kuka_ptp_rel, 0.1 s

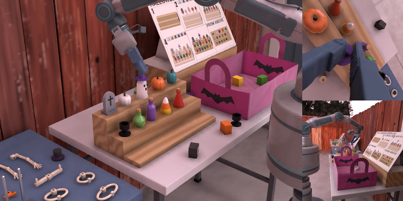R joints -17 62 50 3 100 -21, 610 188 236, -53 -10 -84, -54 80 24, 11. Torso joints 208. Base. Camera -345 1408 861, 54 -72 -43, -80 -60 -1

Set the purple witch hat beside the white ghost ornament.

PTP_REL {A1 -0.03, A2 0.13, A3 -0.19, A4 0.01, A5 0.09, A6 0.04}
GRIP(30.1)
